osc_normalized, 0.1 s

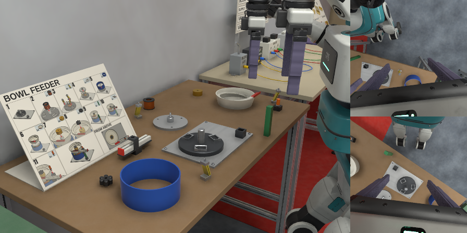R 372 9 298, 0 0 -100, 0 100 0, 128. L 296 327 364, 0 0 -100, 0 100 0, 128. Base. Camera 415 1230 640, 15 -91 -39, -99 -17 0

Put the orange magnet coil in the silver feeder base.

[0.000, 0.000, 0.000, 0.000, 0.000, 0.000, -1.00, 0.000, 0.000, 0.000, 0.000, 0.000, 0.000, -1.00, 0.153, -0.006, -0.084]
